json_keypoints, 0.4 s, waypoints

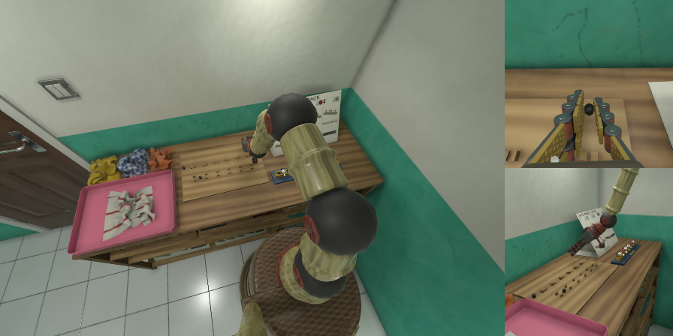R 730 35 78, 74 3 -67, 4 -100 0, 14. Base. Camera 45 175 933, 50 -13 -85, -25 -97 0
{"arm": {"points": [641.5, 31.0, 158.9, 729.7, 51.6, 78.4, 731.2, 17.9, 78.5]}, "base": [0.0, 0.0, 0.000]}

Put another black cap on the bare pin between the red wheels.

{"arm": {"points": [633.4, 20.5, 203.3, 702.9, 37.7, 105.8, 703.8, 7.7, 105.8]}, "base": [0.0, -0.1, 0.000]}
